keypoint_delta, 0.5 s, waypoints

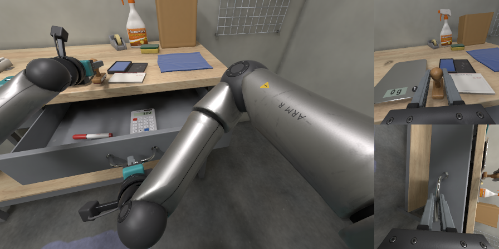R -155 366 250, -40 50 77, -10 -86 51, 11. L -316 190 526, -13 24 96, 99 0 13, 30. Camera 414, 0 66 75, 100 0 0

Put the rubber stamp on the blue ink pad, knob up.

R499500498499492505501512493 L518476575478502496537502506
